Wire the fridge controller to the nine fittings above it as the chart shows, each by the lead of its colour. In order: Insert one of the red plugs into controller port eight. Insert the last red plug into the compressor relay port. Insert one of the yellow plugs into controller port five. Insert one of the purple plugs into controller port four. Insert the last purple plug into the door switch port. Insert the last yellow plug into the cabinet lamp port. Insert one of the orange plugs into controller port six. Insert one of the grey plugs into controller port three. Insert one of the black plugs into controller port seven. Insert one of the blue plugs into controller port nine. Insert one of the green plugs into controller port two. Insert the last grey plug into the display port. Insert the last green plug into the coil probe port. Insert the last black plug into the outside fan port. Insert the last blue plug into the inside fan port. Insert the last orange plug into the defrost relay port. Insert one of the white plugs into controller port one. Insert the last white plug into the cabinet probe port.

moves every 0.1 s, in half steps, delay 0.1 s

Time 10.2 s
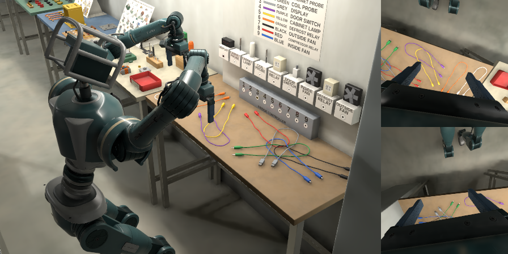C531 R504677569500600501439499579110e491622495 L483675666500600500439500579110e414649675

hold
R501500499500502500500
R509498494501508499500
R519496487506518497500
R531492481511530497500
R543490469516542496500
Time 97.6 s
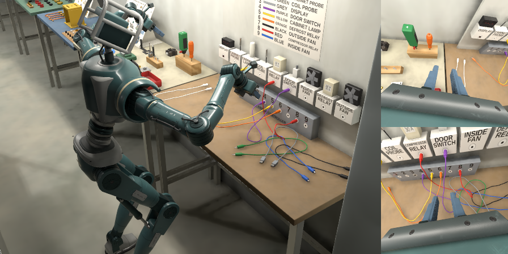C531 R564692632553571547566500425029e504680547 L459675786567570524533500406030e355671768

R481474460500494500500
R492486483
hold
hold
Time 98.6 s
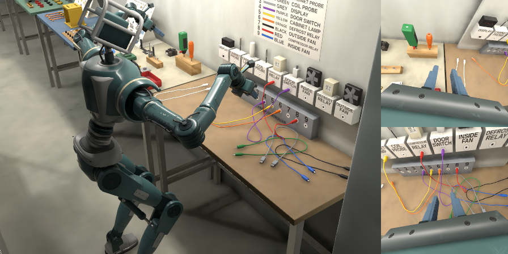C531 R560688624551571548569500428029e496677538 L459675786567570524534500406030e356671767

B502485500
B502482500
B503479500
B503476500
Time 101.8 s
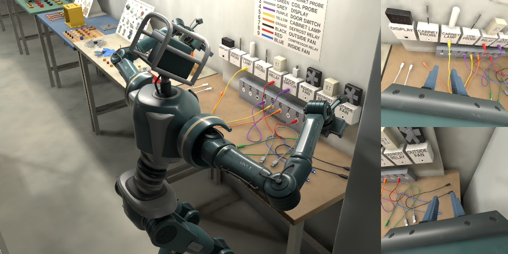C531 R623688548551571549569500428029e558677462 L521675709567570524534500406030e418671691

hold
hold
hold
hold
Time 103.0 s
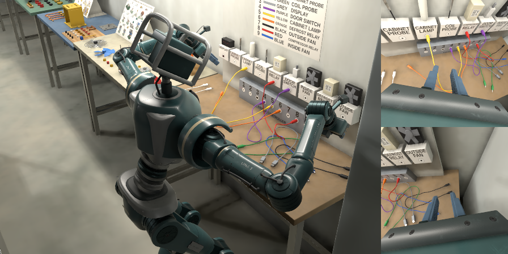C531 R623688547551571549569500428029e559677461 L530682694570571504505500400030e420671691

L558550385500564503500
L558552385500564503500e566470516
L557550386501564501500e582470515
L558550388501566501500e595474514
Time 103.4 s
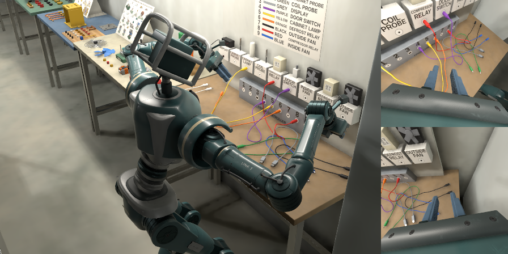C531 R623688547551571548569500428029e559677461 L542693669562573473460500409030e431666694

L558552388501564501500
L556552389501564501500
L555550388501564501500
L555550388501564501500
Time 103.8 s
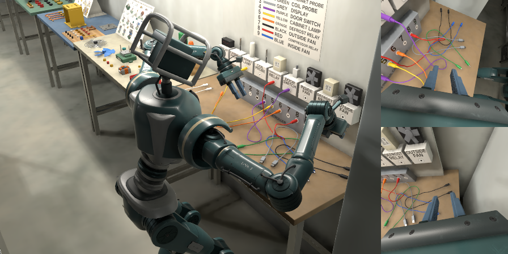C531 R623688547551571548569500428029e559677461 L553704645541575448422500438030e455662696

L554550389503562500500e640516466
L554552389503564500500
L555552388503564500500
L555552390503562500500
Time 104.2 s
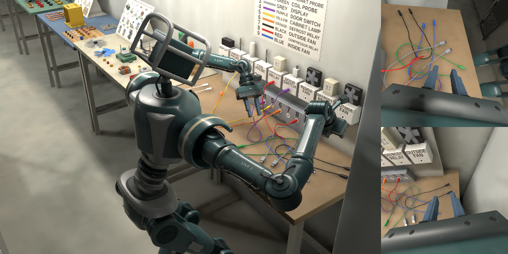C531 R623688547551571548569500428029e559677461 L565715621512576436402500481030e485666689

L554552392504562499500
L554552397504560499500
L549556416504550499500
L545560440501538499500
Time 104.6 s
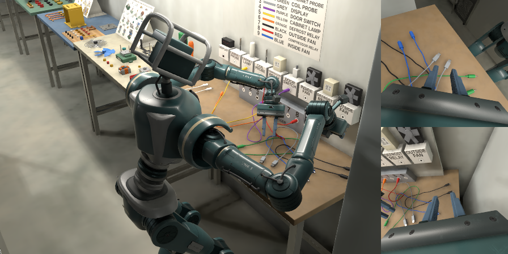C531 R623688547551571548569500428029e559677461 L576726598483577439403500526030e514676666

L533560471501522499500
L523552495501510499500
L513536504
L507520504
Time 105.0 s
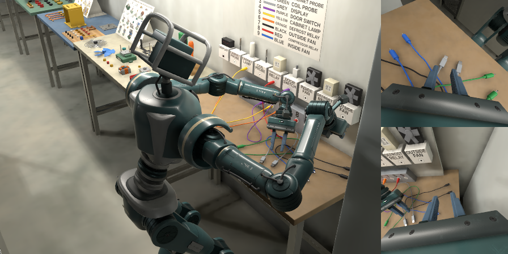C531 R623688547551571549569500428029e559677461 L582737592474577442409500540030e524684646

L503510503
hold
hold
hold
L497502491
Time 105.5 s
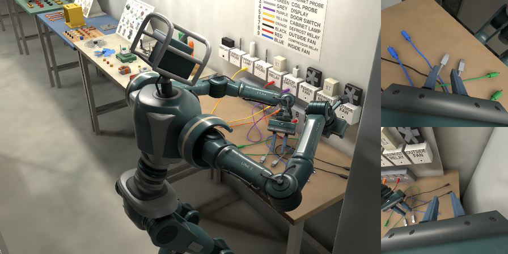C531 R623688547551571549569500428029e559677461 L583739593475577442408500540030e524686644

L493508479
L489516466501502499500
L486520460501502499504
L489520466
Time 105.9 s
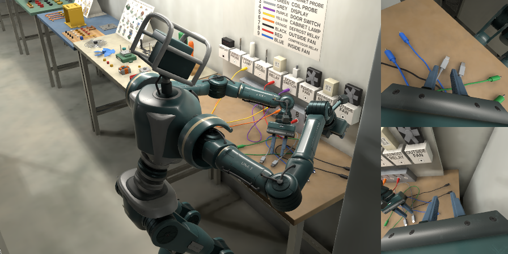C531 R623688547551571549569500428029e559677461 L581741588475578443409500541030e524687644

L493520479
L496520490500500500497
L497520494
L499514499e501502496
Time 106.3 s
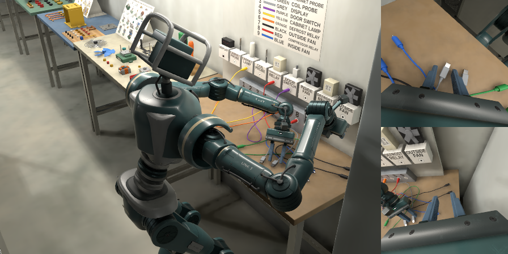C531 R623688547551571549569500428029e559677461 L579745584475578443409500541034e525689643

L500510500e506498494
hold
L501506501500500500500
L501506501500500500469
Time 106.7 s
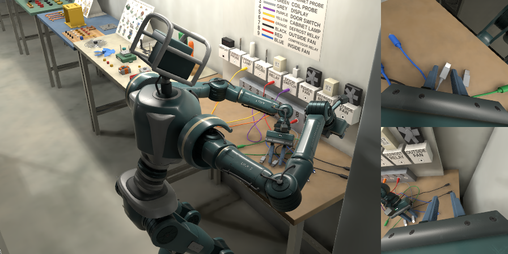C531 R623688547551571549569500428029e559677461 L579747583474578443409500541031e525689642

hold
L500506500
hold
hold
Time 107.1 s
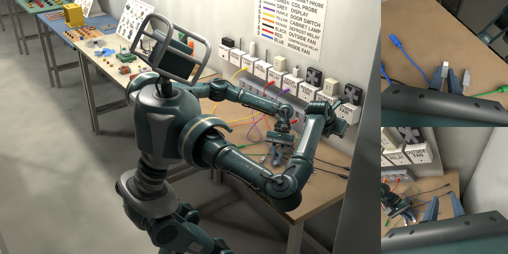C531 R623688547551571549569500428029e559677461 L579747583474578443409500541015e525689642

hold
L500500500
L500492500
L500476500
L501456499
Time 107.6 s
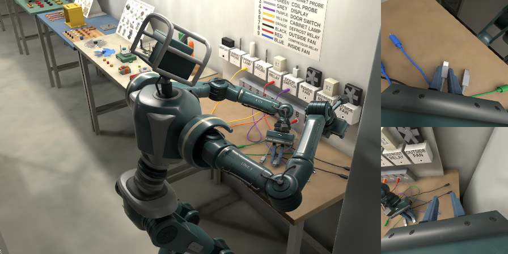C531 R623688547551571549569500428029e559677461 L579746583474578443409500541015e525689642

L501454499
L500464500
L499480501
L500492500
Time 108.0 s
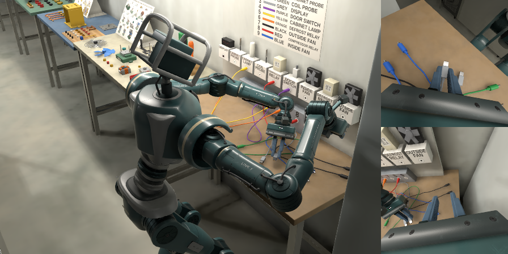C531 R623688547551571549569500428029e559677461 L579737583474578443409500541015e525684644

hold
hold
hold
L499488501
L499474504500496500500
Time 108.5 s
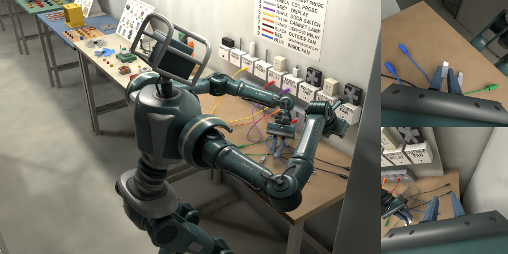C531 R623688547551571549569500428029e559677461 L579737583474578443409500541015e525684644

L497456520500486500500
L492442541497472500500
L485438573497450500500
L479444599496432501500
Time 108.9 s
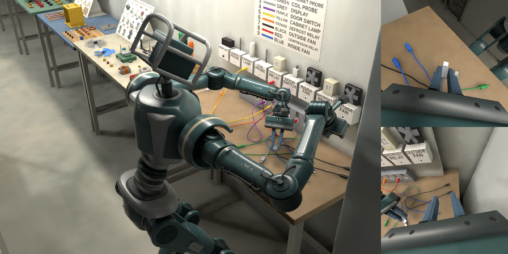C531 R623688547551571549569500428029e559677461 L578727590484578439404500526015e517676660

L469454614494422500500e387448633
L460464620494418500500
L451478618497418500500
L441490620497416500500
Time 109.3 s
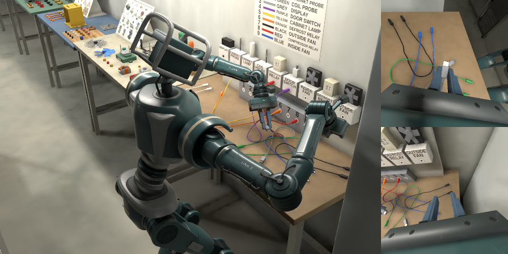C531 R623688547551571549569500428029e559677461 L573718611516576437403501476015e498668681

L434496618496416499500
L434498615496418499500e361444527
L438498611496420499500
L441500603497426500500e391480506
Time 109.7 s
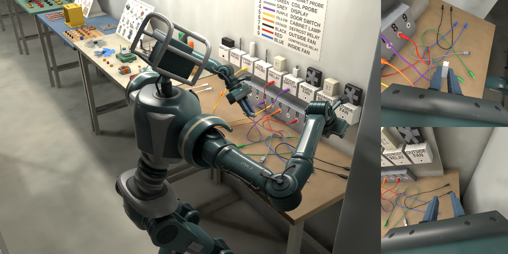C531 R623688547551571549569500428029e559677461 L560717637552574457436501423015e466657693

L453506607499424499500e404530513
L470514621499418499500e428562515
L496522630500414497500
L520528632501414499500
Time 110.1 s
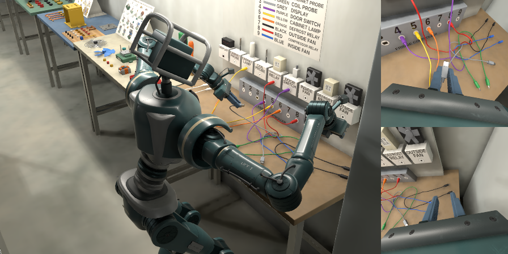C531 R623688547551571549569500428029e559677461 L550718660568572491487499401015e446661696

L537532626501420499500
L544536614503432497500
L551538593504452499500e576506498
L557540570503472500500e574508495
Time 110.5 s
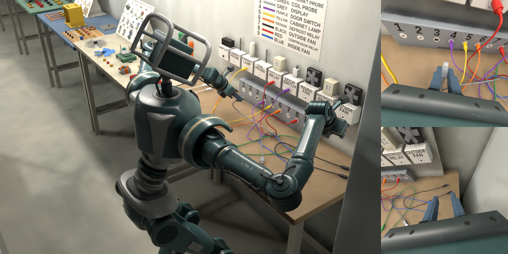C531 R623688547551571549569500428029e559677461 L556725686564571530543499410015e453666697

L555536547501488501500e561510494
L546532533e547508493
L531520520
L518510510500500500500
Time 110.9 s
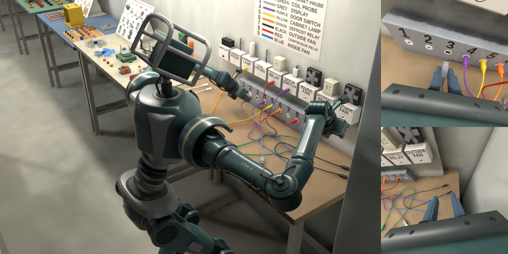C531 R623688547551571548569500428029e559677461 L568733698560571538554500416015e468667695

L508504503
hold
hold
L514500509501500499500
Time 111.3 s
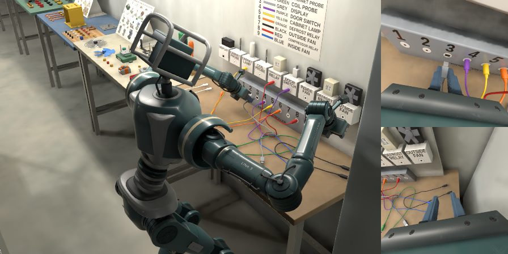C531 R623688547551571549569500428029e559677461 L570734699560570538554500416015e468668695

L527500516503500497500
L525500514
L517500509
L514498509
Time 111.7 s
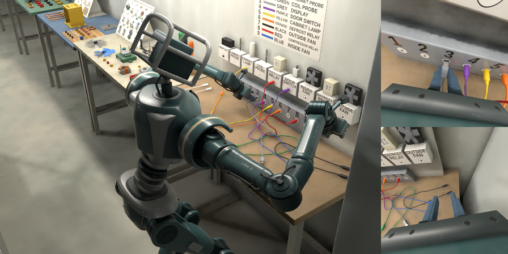C531 R623688547551571549569500428029e559677461 L574734701561569539554500416015e471669694

L515498510
L521494513
L522494514
hold
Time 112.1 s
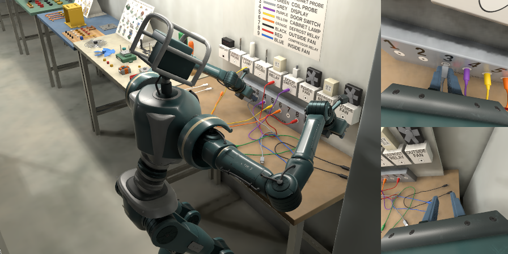C531 R623688547551571549569500428029e559677461 L576734703559571538554500416015e474669694

L517496512
hold
hold
L507496504
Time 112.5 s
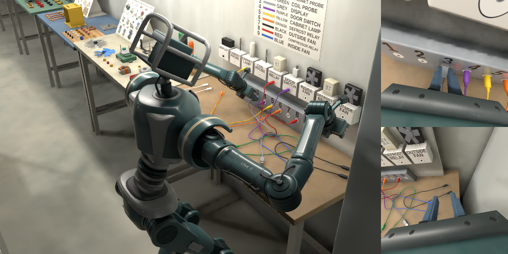C531 R623688547551571549569500428029e559677461 L577734703559571538554500416015e475669694

L501496501
L500496500
hold
hold
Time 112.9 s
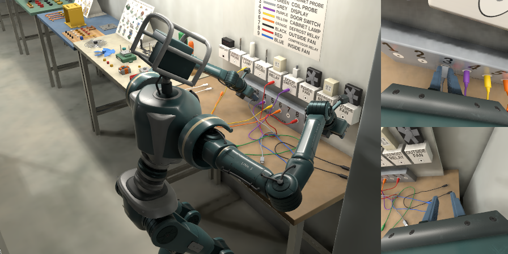C531 R623688547551571549569500428029e559677461 L577734703560570539554500416015e474669694

L500496500503500497514
L500496500503500497510
hold
hold
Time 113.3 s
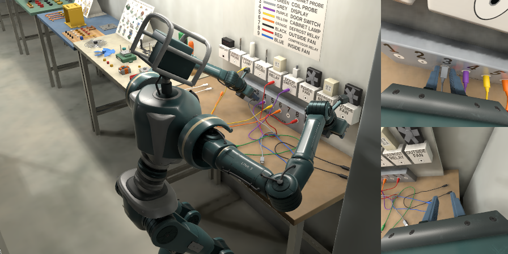C531 R623688547551571549569500428029e559677461 L577733703561569539554501416025e474669694

R500508506500502500500 L496498499
R498520513500506500500 L492492494
R498544527500512500500 L480480488e483484503
R499570542500518500500 L466468477e470474504
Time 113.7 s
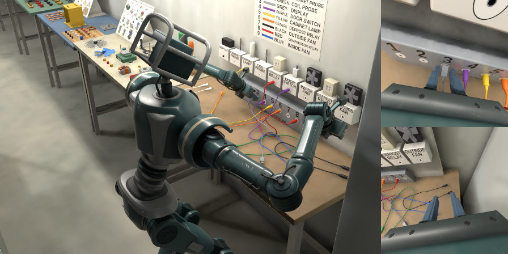C531 R623691549553571547567500426029e559678462 L575732702561569539554500416025e473669694

R504584552500530500500 L447458468
R509586558500544500500 L430454462
R519576560500558500503 L418448471499502501504
R532562556501574499500 L414440492499508501500
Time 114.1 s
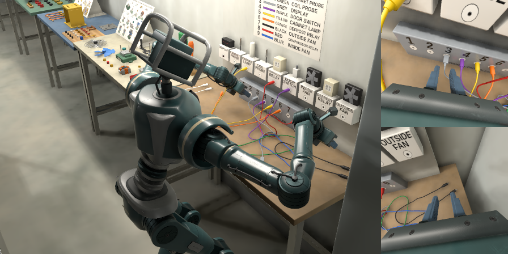C531 R625709561562571532545500411029e568683470 L563723696561569539554501416025e462664696

R539552554500584497496 L412432513499512501500
R539548551499588499500e562536663 L415428530499514501500
R536548551499588499500e546508665 L415424539499514501500
R536548549499586499500e531480660 L417424541499514501500
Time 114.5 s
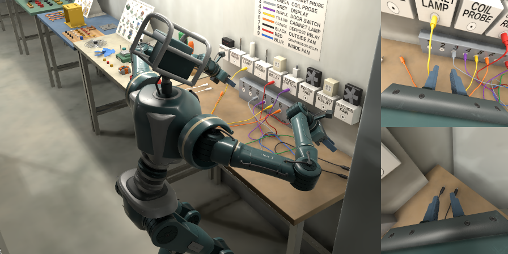C531 R633720572569571490486500401027e584693500 L544708699564569534546500411029e438665696

R533548540499574499500e514472637 L422428540499516501500
R531554529499558499500e500480612 L425430540499516501500
R525558514500540500500e495492581 L433438535500512503500
R517556503501520499500e495500541 L453458523500508503500
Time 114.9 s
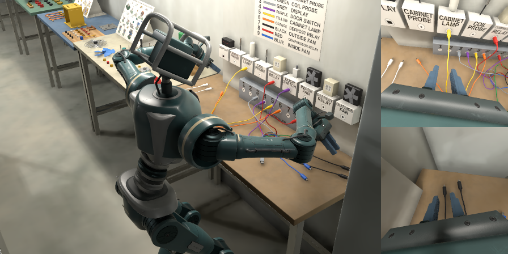C531 R640732580557570458441499419027e587689529 L527693708566570526537500407029e419673691

R510546496501508499500e498498516 L474476514
R504528496e500502506 L491488506500502500500
R501512499
L499500501
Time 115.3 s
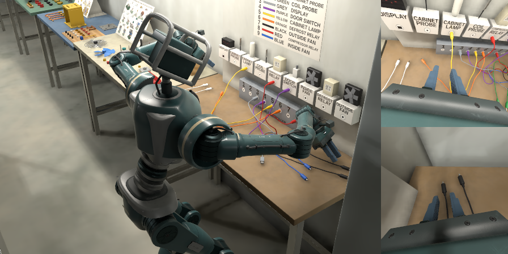C531 R641740580555570455436500423027e587690535 L523688710567571524534500406029e415675689

R501502499
hold
hold
R509504492499500501503
R519510485499500501495
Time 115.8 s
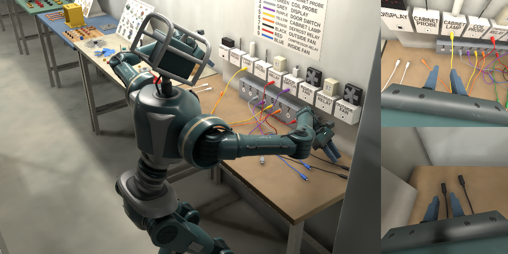C531 R642740580555570455436500423027e587690535 L522688710567571524534500406029e415676689

R530520476501502501500
R534526472
R529528475
R519526485
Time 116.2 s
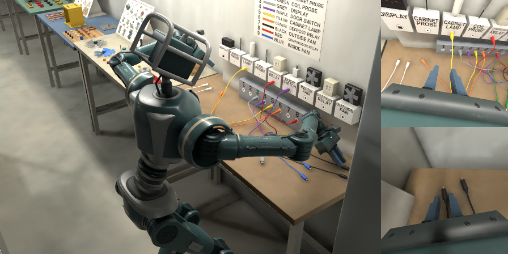C531 R647744575554571454435500424022e587691533 L522688710567571524534500406029e415676689

R510518493
R504514496
hold
R504516496499500501479
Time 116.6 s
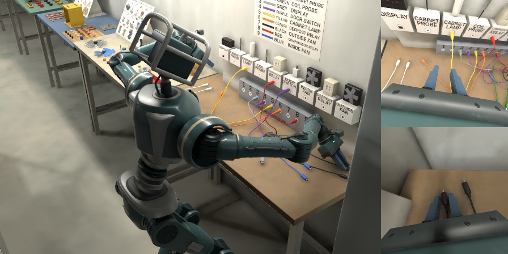C531 R649747573554571455435500424021e586692533 L522688710567570524534500406029e415676689

hold
hold
hold
R501514493
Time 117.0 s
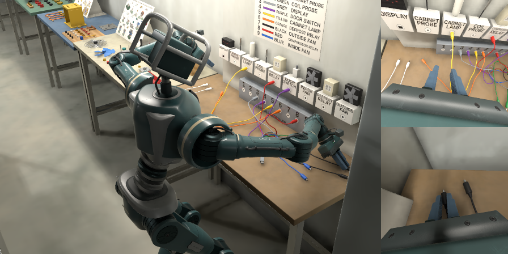C531 R650747574555570455436501423012e586692534 L522688710567571524534500406029e415676689

R499506490
R492496486
R483478483
R479460484
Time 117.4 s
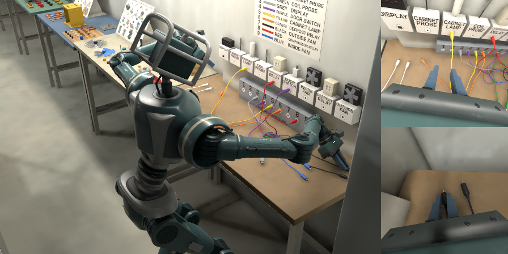C531 R648745571554571454436500424012e587691530 L523688710567571524534500406029e415676689

R480462488
R486474491
R493488496
R499496499
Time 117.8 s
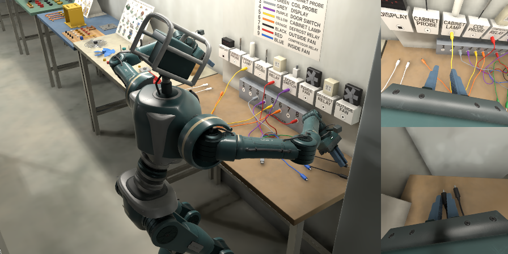C531 R645739570554571454435500424012e588689526 L522688710567571524534500406029e415676689

hold
hold
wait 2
R487490501499494499500
R472476502500486497500
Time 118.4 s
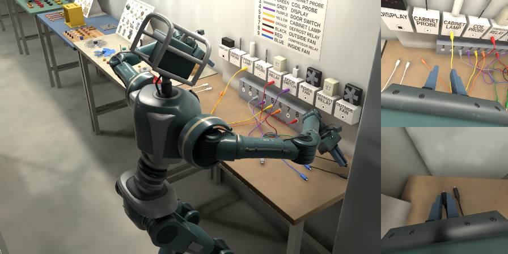C531 R645739570554571454435499424012e588689526 L522688710567571524534500406029e415676689

R452460511499470496500
R435448525497456497500
R424444549499446499500
R421444568500438500500
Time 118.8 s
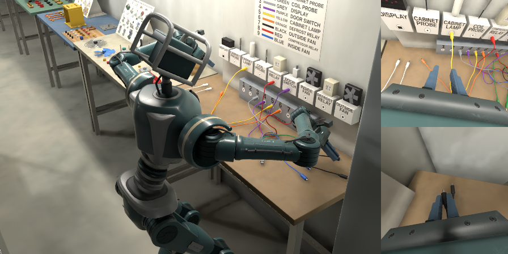C531 R635731572564569466453500412012e588685518 L522688710567571524534500406029e415676689

R420446581500436500500
R423452587500438500500e503470509
R431462598500442500500
R438474605499448501500
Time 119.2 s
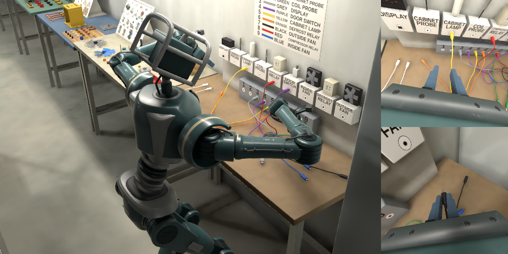C531 R616719591573568502502500400012e588678518 L522688710567571524534500406029e415676689

R443482614500452503500
R446484617501456501500
R449488617501460499500e495494569
R452492617501462499500e489490575
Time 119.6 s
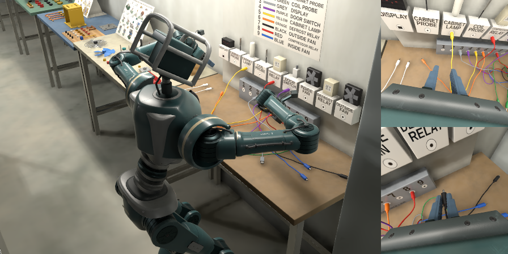C531 R605715616568569526536500407012e588677532 L522688710567571524534500406029e415675689

R453504615500470500500
R458518608501482501500
R472536594501492501500
R488552576
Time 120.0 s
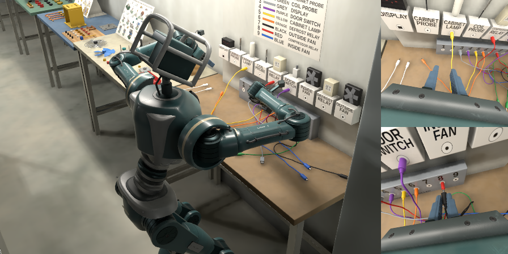C531 R596716637562569537552500414012e585677545 L522688710567571524534500406029e415676689

R508564557
R521568541
R527558530
R527542522
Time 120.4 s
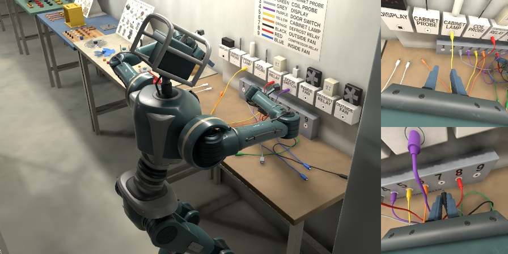C531 R597729651562569538553500415012e579686558 L522688710567571524534500406029e415676689

R520524512
R511512506
hold
hold
